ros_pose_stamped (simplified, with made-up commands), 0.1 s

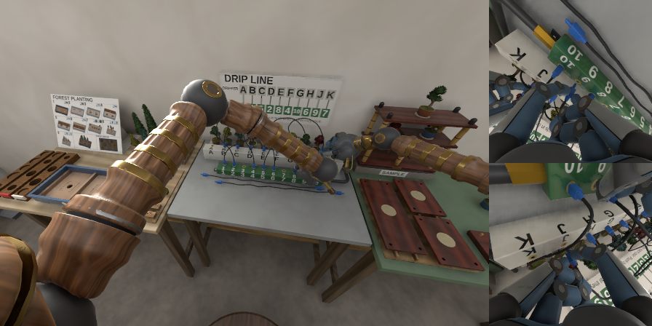R 883 -256 110, 51 51 -69, 49 49 72, 0, tips 0 32 124, 13 0 175, 0 -27 67, -15 0 178. L 782 -178 77, 72 -2 -69, -69 3 -72, 0, tips 0 -33 124, 14 0 177, 0 27 67, -14 1 177. Base. Camera 120 9 700, 72 12 -68, 16 -99 0
right_pose: {position: {x: 0.8834, y: -0.2565, z: 0.1096}, orientation: {x: 0.352, y: 0.850, z: 0.362, w: 0.151}}
right_gripper: {position: 0.0000}
right_thumb: {thumb_x: 0.0000, thumb_y: 0.0321, thumb_z: 0.1243}
right_index: {index_x: 0.0129, index_y: 0.0002, index_z: 0.1746}
right_middle: {middle_x: -0.0001, middle_y: -0.0267, middle_z: 0.0673}
right_ring: {ring_x: -0.0148, ring_y: -0.0001, ring_z: 0.1777}
left_pose: {position: {x: 0.7818, y: -0.1785, z: 0.0766}, orientation: {x: -0.639, y: 0.662, z: -0.279, w: 0.274}}
left_gripper: {position: 0.0000}
left_thumb: {thumb_x: 0.0000, thumb_y: -0.0325, thumb_z: 0.1242}
left_index: {index_x: 0.0144, index_y: 0.0002, index_z: 0.1773}
left_middle: {middle_x: -0.0001, middle_y: 0.0266, middle_z: 0.0672}
left_ring: {ring_x: -0.0137, ring_y: 0.0008, ring_z: 0.1772}
base: {forward: 0.0000, left: 0.0000, turn_left: 0.000}

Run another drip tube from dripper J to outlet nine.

right_pose: {position: {x: 0.8833, y: -0.2561, z: 0.1098}, orientation: {x: 0.352, y: 0.850, z: 0.362, w: 0.152}}
right_thumb: {thumb_x: 0.0000, thumb_y: 0.0336, thumb_z: 0.1195}
right_index: {index_x: 0.0046, index_y: 0.0000, index_z: 0.1697}
right_middle: {middle_x: 0.0009, middle_y: 0.0084, middle_z: 0.0262}
right_ring: {ring_x: -0.0049, ring_y: 0.0002, ring_z: 0.1724}
left_pose: {position: {x: 0.7822, y: -0.1777, z: 0.0770}, orientation: {x: -0.639, y: 0.662, z: -0.280, w: 0.274}}
left_gripper: {position: 0.0002}
left_thumb: {thumb_x: 0.0000, thumb_y: -0.0340, thumb_z: 0.1201}
left_index: {index_x: 0.0068, index_y: 0.0009, index_z: 0.1732}
left_middle: {middle_x: 0.0010, middle_y: -0.0082, middle_z: 0.0262}
left_ring: {ring_x: -0.0062, ring_y: 0.0005, ring_z: 0.1732}
base: {forward: 0.0001, left: -0.0001, turn_left: 0.001}
